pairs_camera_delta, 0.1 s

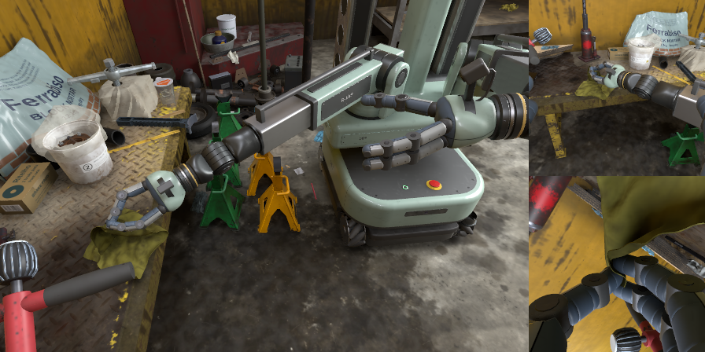R -299 91 631, -80 53 -29, 56 83 -2, 0, tips 0 -4 146, 12 5 148, -12 3 147. L 158 -74 460, -96 2 29, 20 -67 71, 126, tips 0 75 145, 12 -74 147, -12 -74 147. Camera 1024, -4 -73 -68

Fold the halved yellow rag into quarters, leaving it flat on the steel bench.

R: position x=+10 y=+2 z=-2 rotation rx=+1.3 ry=-0.7 rz=-0.9 grip=+1 thumb thumb_x=+0 thumb_y=+15 thumb_z=-8 index index_x=+0 index_y=-13 index_z=-6 middle middle_x=+0 middle_y=-12 middle_z=-6 | L: position x=+0 y=+0 z=+0
